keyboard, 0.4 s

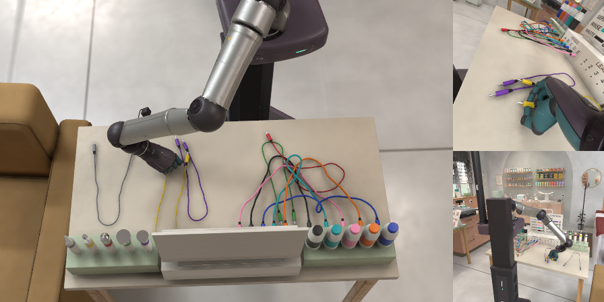R -210 1785 848, 10 97 21, 90 0 -43, 3, tips 18 33 106, 19 58 108, 7 44 74, -10 40 66, -21 39 60. Base. Camera 2581, -1 90 44, 100 1 0

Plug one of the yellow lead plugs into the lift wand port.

> x3 thumb 2 17 -10 index 3 -14 -11 middle 0 0 -3 ring 0 0 -2 little 0 0 -2
